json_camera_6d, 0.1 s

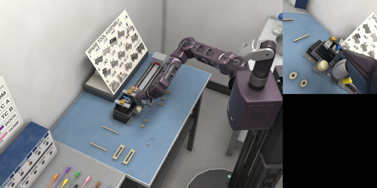R -3 64 1877, 2 65 76, -88 -35 32, 0, tips 14 32 103, 14 43 102, 5 38 53, -8 36 47, -18 35 43. Base. Camera 2391, -2 -66 -75
{"arm": {"position": [-0.003, 0.064, 1.877], "rotation": [-0.477, 0.673, -0.566, -0.879, -0.352, 0.322], "gripper": 0.000, "thumb": [0.014, 0.032, 0.103], "index": [0.014, 0.043, 0.102], "middle": [0.005, 0.038, 0.053], "ring": [-0.008, 0.036, 0.047], "little": [-0.018, 0.035, 0.043]}, "base": [0.000, 0.000, 0.000]}

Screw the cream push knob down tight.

{"arm": {"position": [-0.007, 0.068, 1.871], "rotation": [-0.469, 0.669, -0.577, -0.883, -0.346, 0.317], "gripper": 0.000, "thumb": [0.013, 0.033, 0.103], "index": [0.013, 0.046, 0.104], "middle": [0.005, 0.038, 0.055], "ring": [-0.008, 0.035, 0.049], "little": [-0.018, 0.034, 0.045]}, "base": [0.000, 0.000, 0.000]}
